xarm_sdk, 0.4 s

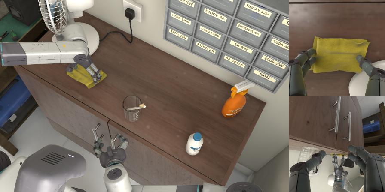R 406 111 826, 57 59 -57, -77 63 -13, 55, tips 0 -37 145, 12 36 146, -12 36 147. L 603 375 817, 0 0 -100, 6 100 0, 101, tips 0 58 145, 12 -61 146, -12 -60 146. Camera 118 -215 1950, 41 25 -88, 53 -85 1
right.set_servo_cartesian([406.3, 110.7, 826.2, -167.5, 54.2, -119.0])
right.set_gripper_position(373)
right.move_thumb(0.0, -36.7, 145.4)
right.move_index(11.5, 35.7, 146.5)
right.move_middle(-11.5, 35.8, 146.6)
left.set_servo_cartesian([602.5, 374.6, 817.0, -179.7, -0.3, 176.8])
left.set_gripper_position(684)
left.move_thumb(0.0, 57.6, 145.4)
left.move_index(11.5, -61.4, 145.9)
left.move_middle(-11.5, -60.4, 146.2)

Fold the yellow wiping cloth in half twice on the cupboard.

right.set_servo_cartesian([406.2, 110.8, 826.3, -167.5, 54.2, -119.0])
right.set_gripper_position(375)
right.move_thumb(0.0, -37.0, 145.5)
right.move_index(11.5, 36.3, 146.5)
right.move_middle(-11.5, 36.4, 146.5)
left.set_servo_cartesian([601.6, 368.7, 815.3, -179.9, -0.4, 176.9])
left.set_gripper_position(789)
left.move_thumb(0.0, 69.3, 143.8)
left.move_index(11.5, -62.0, 146.7)
left.move_middle(-11.5, -68.3, 145.7)
